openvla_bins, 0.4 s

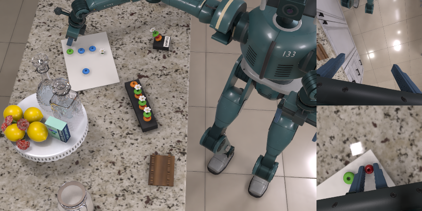R -378 -278 2012, -34 49 80, 12 -82 56, 20. L 406 64 1379, 0 56 83, 84 45 -31, 110. Base. Camera 1526, 0 -56 -83

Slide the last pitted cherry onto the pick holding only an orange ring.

128 125 124 128 128 128 27 128 128 128 128 128 128 255 128 128 128
